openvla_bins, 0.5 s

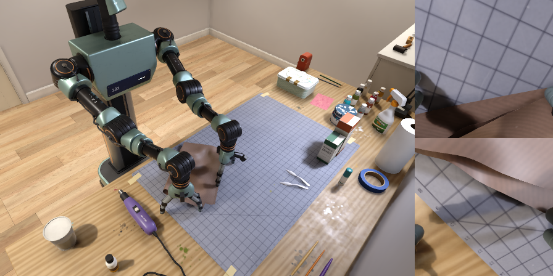R -97 263 1002, -5 75 65, 98 -7 16, 122, tips 0 -70 145, 12 69 146, -12 69 146. L 74 142 1153, -3 72 70, -43 62 -66, 124, tips 0 71 146, 12 -70 147, -12 -70 147. Camera 916, 4 -72 -70

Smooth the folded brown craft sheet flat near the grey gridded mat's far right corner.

128 133 132 128 128 128 247 128 128 128 128 128 128 128 128 128 128 128 128 128 128 128 248 128 129 127 128 128 128 128 128 128
